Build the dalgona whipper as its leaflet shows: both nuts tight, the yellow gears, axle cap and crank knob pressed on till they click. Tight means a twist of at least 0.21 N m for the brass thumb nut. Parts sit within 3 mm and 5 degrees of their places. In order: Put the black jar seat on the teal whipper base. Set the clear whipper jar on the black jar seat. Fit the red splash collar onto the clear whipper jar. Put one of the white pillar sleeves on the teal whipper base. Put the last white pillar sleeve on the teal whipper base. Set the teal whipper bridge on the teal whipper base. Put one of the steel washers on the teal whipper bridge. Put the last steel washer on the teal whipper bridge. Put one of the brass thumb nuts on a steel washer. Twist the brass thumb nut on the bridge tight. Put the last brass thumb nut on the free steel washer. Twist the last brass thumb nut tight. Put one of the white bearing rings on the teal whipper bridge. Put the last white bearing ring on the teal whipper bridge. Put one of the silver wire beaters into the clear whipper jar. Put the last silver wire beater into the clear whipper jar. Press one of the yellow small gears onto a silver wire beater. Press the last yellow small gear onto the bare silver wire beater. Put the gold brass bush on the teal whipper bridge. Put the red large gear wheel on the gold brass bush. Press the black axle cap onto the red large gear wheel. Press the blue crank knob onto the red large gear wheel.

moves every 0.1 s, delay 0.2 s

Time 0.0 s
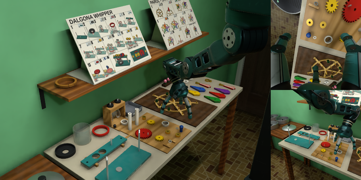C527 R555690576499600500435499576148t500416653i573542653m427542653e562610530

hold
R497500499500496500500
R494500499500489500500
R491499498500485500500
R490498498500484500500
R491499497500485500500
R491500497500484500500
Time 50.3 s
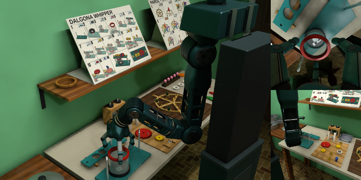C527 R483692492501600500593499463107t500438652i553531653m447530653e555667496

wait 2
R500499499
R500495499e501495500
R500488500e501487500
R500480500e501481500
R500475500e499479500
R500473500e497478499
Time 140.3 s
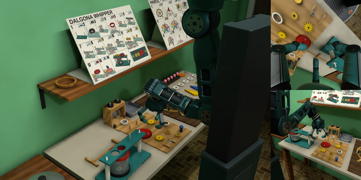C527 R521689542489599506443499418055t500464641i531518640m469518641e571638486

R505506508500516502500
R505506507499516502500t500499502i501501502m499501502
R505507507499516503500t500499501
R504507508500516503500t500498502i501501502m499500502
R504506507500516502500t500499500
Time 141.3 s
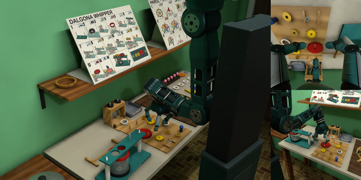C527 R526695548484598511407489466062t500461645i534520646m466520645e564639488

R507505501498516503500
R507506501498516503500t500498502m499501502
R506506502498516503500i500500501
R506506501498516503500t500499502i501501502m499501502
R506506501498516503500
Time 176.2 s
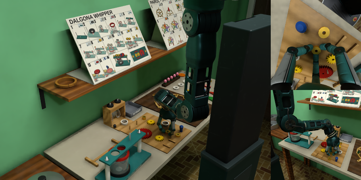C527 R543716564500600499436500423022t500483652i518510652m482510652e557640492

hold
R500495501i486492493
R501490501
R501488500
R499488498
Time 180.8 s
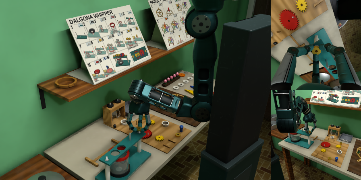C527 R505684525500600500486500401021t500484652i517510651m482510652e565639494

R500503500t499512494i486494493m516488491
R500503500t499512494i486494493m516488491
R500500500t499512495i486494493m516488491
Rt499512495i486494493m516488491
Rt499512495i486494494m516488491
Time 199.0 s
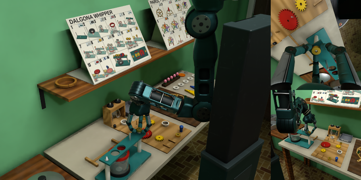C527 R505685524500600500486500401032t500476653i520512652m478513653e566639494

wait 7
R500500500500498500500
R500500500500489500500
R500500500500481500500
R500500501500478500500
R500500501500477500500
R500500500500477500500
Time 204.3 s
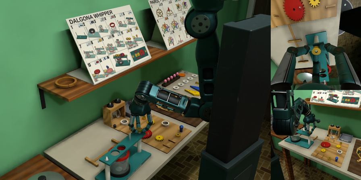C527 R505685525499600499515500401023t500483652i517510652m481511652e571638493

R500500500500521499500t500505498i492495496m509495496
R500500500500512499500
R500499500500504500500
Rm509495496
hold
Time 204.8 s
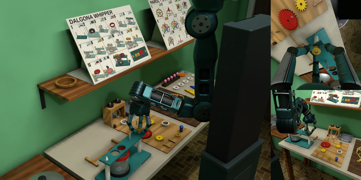C527 R505685524499600500486500401022t500483652i517510652m481511652e566639494

R500500500t500504499i494497498m507496498
Rt500501499i498499499m502499499
Rt500499500i501500500m499500500
Rt500498500i501501500m499501500
Rt500498500i502501500m498501500
Rt500497500i502501500m498501500
hold
Rt500497500
Ri501501500m501500500
Rt500498500
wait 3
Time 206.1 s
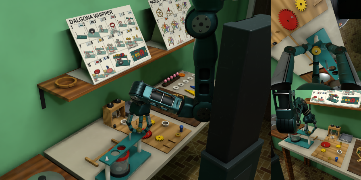C527 R505685524499600500486500401032t500476652i521512652m479512653e567639494

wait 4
R500500500500498500500
R500500500500490500500
R500500500500481500500
R500500500500477500500
R500500500500477500500
R500500500500477500500
R500500500500479501500
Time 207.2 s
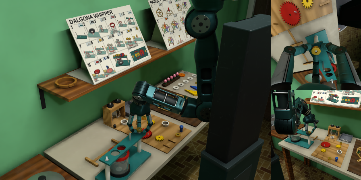C527 R505685525500600499514499401032t500476652i521512652m479512653e571638493

R500499500500488501500
hold
R500500501
R500500501500500500500
R500500500
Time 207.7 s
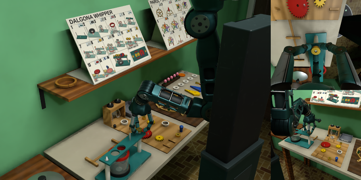C527 R505685525500600499537499407032t500476652i521512652m479512653e575637491

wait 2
Rm501499499
Rt500504500i496498500m505497500
hold
Rt500504500i496498500m500500499
Rt500504500i496497500m499500499
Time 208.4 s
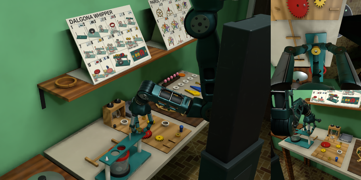C527 R505685525500600499537499407027t500479652i518511653m480511653e575637491

Rt500504500i495497500
Rt500501499i497498498m505497498
Rt500504498i493496496m509495497
Rt500505497i492495495m511494496
Rt500504498i494496497m508495497
Ri495497497m507496497
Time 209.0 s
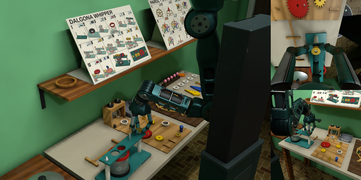C527 R505685525500600499537499407023t500481652i516509652m481511652e575637491

Rt500503499
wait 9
R500500500
hold
hold
hold
hold
R500500500500502500500
R500500500500510500500
R500500500500519500500
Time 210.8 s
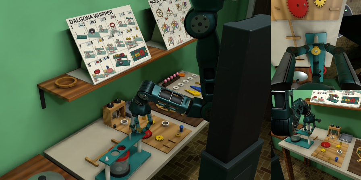C527 R505685524500600499536500407023t500481652i516509652m481511652e574637491

R500500500500523500500
R500500500500523500500
R500500501500523500500
R500500501500521500500
R499500500500513499500
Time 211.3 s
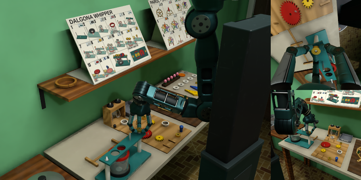C527 R505685524499600500497500400023t500481652i517510652m481511652e569639494

Rt500504498i493496497m507496497
Rt500503499i494496498m506497498
hold
R500500500t500502499i495497498m504498498
Rt500501499i499499499m501499499
Rt500499500i501500500m499500500
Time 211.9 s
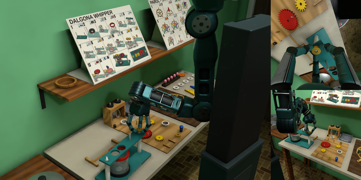C527 R505685524500600500486500401024t500481652i517510652m481511652e566639494

Rt500499500i501501500m499501500
Rt500498500i502501500m498501500
Rt500498500
hold
Rt500498500i502501500m501500500
Rt500498500
Rm500500501
Rt500499500m499500500
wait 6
R500500500500498500500
R500500500500490500500
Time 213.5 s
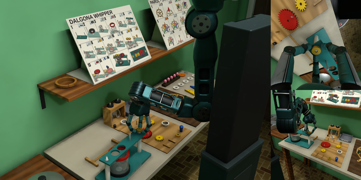C527 R505685524500600500486500401032t500476652i521512653m479512652e566639494

R500500500500481500500
R501500500500477500500
R501500500500477500500
R500500501500477500500
R500500501500479501500
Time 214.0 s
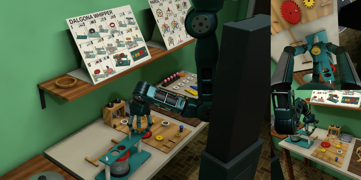C527 R505685524500600500518499402032t500476652i521512653m479512652e571638493

R500499500500488501500
hold
hold
hold
hold
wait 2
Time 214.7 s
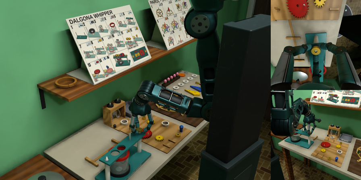C527 R505685525500600499537500407032t500476652i521512653m479512652e575637491

Rt500502500i497498500m502499500
Rt500504500i496497500m504498500
Ri496497500
Rt500504500i495497500m501499500
Rt500504501i495497500m499500500
Rt500501500i498499499m502499499
Rt500503498i494497496m507496497
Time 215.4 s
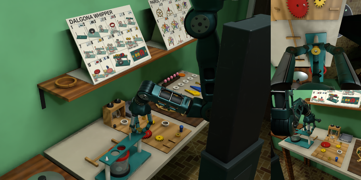C527 R505685525500600500537500407024t500481653i516509653m480511653e575637491

R499501500
Rt500505498i493496497m508495497
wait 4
Rm508495497
Ri492496497
Rt500505498
Ri492495496
hold
Rm509495496
Rt500506498i491495496
R500500500m510494496
hold
hold
hold
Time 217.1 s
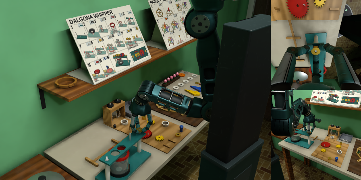C527 R505685525500600499537500407022t500482652i515509653m482511653e575637491

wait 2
R500500500500502500500
R500500500500510500500
R500500500500519500500
R499500500500522500500
R499500500500523499500
R499500500500523499500
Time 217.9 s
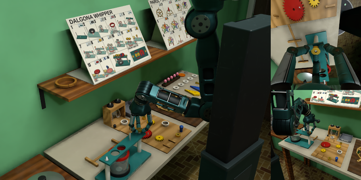C527 R505685524499600500514500401022t500482652i516509653m482511653e571638493

R499500501500521500500
R499500501500513500500
hold
hold
R500500501t500504498i493496497m507496497
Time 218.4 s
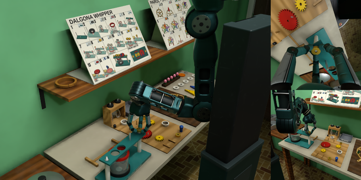C527 R505685524500600500485500401022t500482652i516509653m482510653e566639494

Rt500501499i498499499m502499499
Rt500499500i501500500m499500500
Rt500499500i501501500
Rt500498500i502501500m499501500
Rt500497500i502501500m498501500
Rt500496500i503502500m496502500
Ri503502500m498501500
Rt500498500m500500499
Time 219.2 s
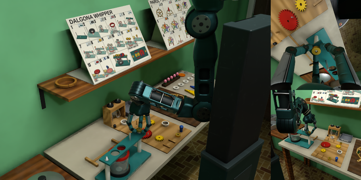C527 R505685525500600500485500401030t500478652i519511653m479512653e566639494

Ri501501499
hold
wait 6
R500500500500498500500
R500500500500490500500
R500500500500481500500
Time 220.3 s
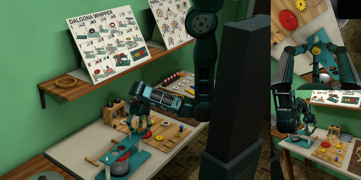C527 R505685525500600500486500401032t500476652i521512652m479512652e566639494

R500500500500477500500
R500500500500477500500
R500500500500477500500
R500500500500479501500
R499500500500488501500
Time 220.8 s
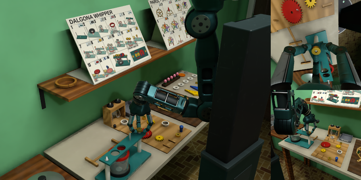C527 R505685525500600500522499402032t500476652i521512652m479512652e573638492

R500500500
hold
R500500500500500500500
hold
hold
hold
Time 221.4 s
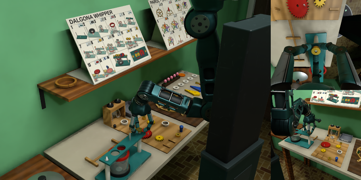C527 R505685524500600499537499407032t500476652i521512652m479512652e574637491

Rt500503500i498499500m502499500
Rt500505500i496498500m504498500
Rt500505500
Rt500505500i496498500m501499500
Rt500505500i496498500m499500500
Rt500501499i499499499m502499499
Rt500504498i495497498m506496498
Ri494497497m507496497
hold
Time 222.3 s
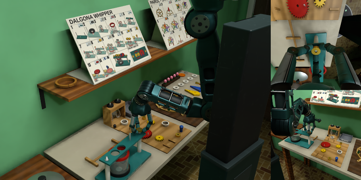C527 R505685524500600499537499407023t500482652i517510652m481511652e574637491

Rt500504498
hold
Rt500505498m506496497
hold
Rm507496497
Ri494497497
hold
hold
Ri494496497
hold
Rt500506498m508496497
Ri493496497
hold
Rt500506497
Rm508495496
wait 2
R500499500500502500500
R500499500500511500500
R500500500500519500500
R500500500500522500500
R500499500500523500500
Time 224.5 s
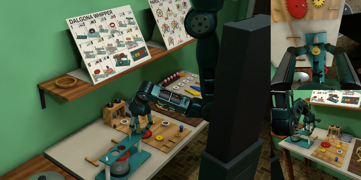C527 R505685524500600499526499404023t500482652i517510652m481511652e572638493

R499499500500524500500
R499500501500521500500
R499500501500512500500
hold
hold
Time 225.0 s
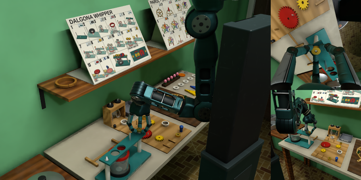C527 R505685524499600500487499401023t500482652i517510652m482511652e566639494

R500500500500500500500t500504499i494497498m506497498
Rt500501499i498499499m502499499
Rt500499500i501500500m499500500
Rt500499500i501501500m499501500
Rt500498500i502501500m498501500
Rt500498500i502501500m498501500
Rt500498500i502501500
Rt500497500
Rm501500500
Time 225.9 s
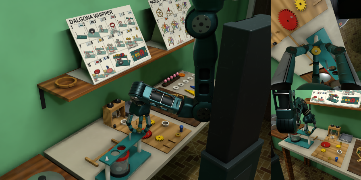C527 R505685524499600500485500401030t500478652i520512652m479512652e566639494

Rt500498500
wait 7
R500500501500498500500
R500500501500489500500
R500500500500481500500
R500500500500478500500
R500500500500477500500
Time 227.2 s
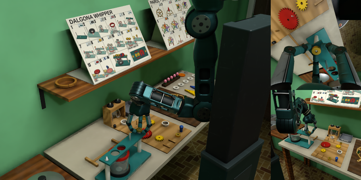C527 R505685525500600500496500400031t500476652i521512652m479512652e569639494

R500500501500477500500
R501500501500479500500
R500500500500488501500
R500500499500496501500
hold
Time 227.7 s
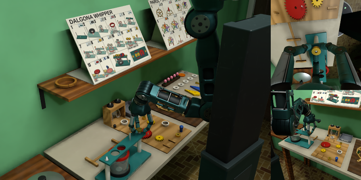C527 R505685525500600499536499407031t500476652i521512652m479512652e574637491

hold
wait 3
Rt500503500i497498500m503499500
Rt500505500i496497500m504498500
Rt500505500m504498500
Rt500505500i495497500m499500500
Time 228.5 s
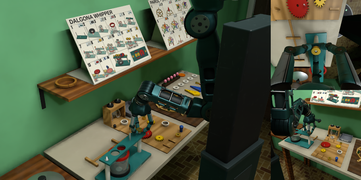C527 R504685525499600499537500407027t500479652i518511653m480511653e575637491

Rt500501500i499500500m501499500
Rt500503498i495497497m506497497
Rt500504498i494496497m508495497
hold
Rt500504498
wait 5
